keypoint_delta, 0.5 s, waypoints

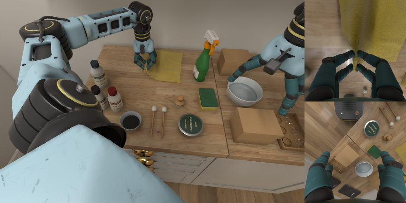R 262 294 257, 0 100 0, -63 0 77, 112, tips 19 -66 131, 19 66 131, -19 66 131, -19 -66 131. L -28 484 569, 6 100 -1, 99 -6 -9, 2, tips 19 10 129, 19 -8 128, -19 -9 129, -19 10 128. Camera 1416, 0 80 60, 100 0 0

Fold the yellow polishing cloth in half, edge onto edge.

R500500500500501500500500500 L546474489482503502491500504t500482491i500527483m500528482r500472483
